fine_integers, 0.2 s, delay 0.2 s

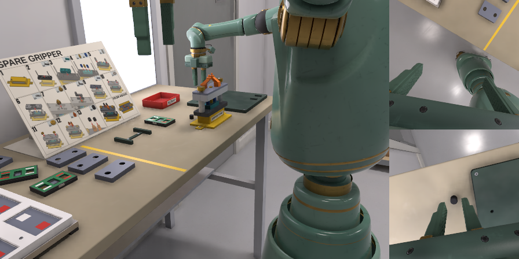R 495 -552 33, 0 0 -100, -96 28 0, 28. L 338 334 323, 0 0 -100, 0 -100 0, 110. Base. Camera 109 935 400, 25 -90 -35, -97 -26 -4
49538,-55209,3305,-18858,25108,-10,2827,33783,33404,32297,-31414,-15,-6,11000,0,0,0

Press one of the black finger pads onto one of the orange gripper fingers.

49742,-54814,840,-18858,25109,-15,2827,33784,33429,32287,-31414,-12,-8,11000,2,-6,-1
